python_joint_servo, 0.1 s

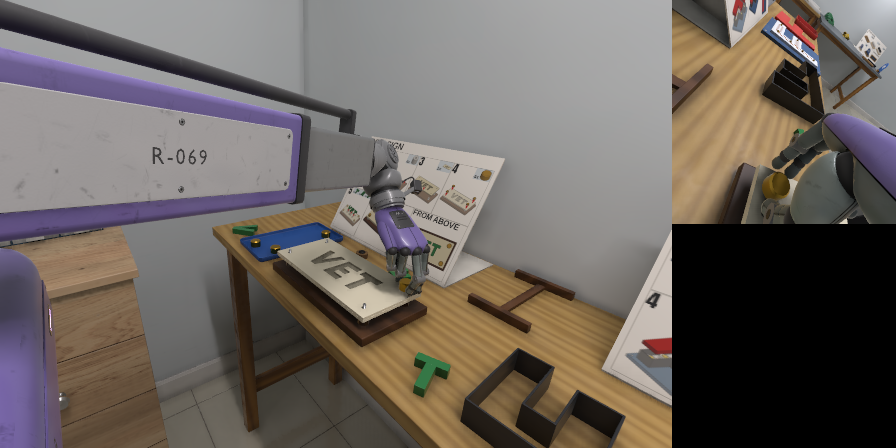R joints -21 80 177 -30 -103 126, 639 120 69, 0 -1 -100, -27 -96 1, 30, tips 14 25 122, 24 70 123, 6 70 123, -8 29 70, -17 31 62. Torso joints 701. Base. Camera 186 -230 391, 59 73 -36, 78 -62 2
arm.servo_j([-0.367, 1.400, 0.177, -0.527, -1.798, 2.195])
arm.gripper.move(0.030)
arm.move_thumb(0.014, 0.025, 0.122)
arm.move_index(0.024, 0.070, 0.123)
arm.move_middle(0.006, 0.070, 0.123)
arm.move_ring(-0.008, 0.029, 0.070)
arm.move_little(-0.017, 0.031, 0.062)
torso.move(0.701)
base.move(0.000, 0.000, 0.000)

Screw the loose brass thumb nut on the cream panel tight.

arm.servo_j([-0.377, 1.397, 0.163, -0.565, -1.727, 2.096])
arm.gripper.move(0.031)
arm.move_middle(0.007, 0.070, 0.123)
arm.move_ring(-0.008, 0.031, 0.076)
arm.move_little(-0.017, 0.032, 0.065)
